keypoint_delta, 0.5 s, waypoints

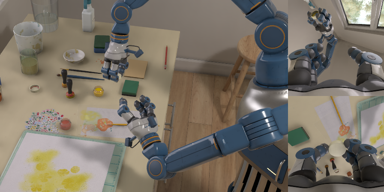R -51 981 1335, -7 96 -28, -48 -28 -83, 29, tips 0 -26 115, 15 26 117, -15 25 117. L 10 951 1136, -42 -40 82, -70 -43 -57, 52, tips 0 38 116, 15 -37 117, -15 -36 118. Camera 1142, 3 63 78, 100 -5 0

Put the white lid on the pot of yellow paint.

R462516511478499539543522555t500505498i498494498m502495498 L511492525483480461504431471t500500500i500500500m500500500
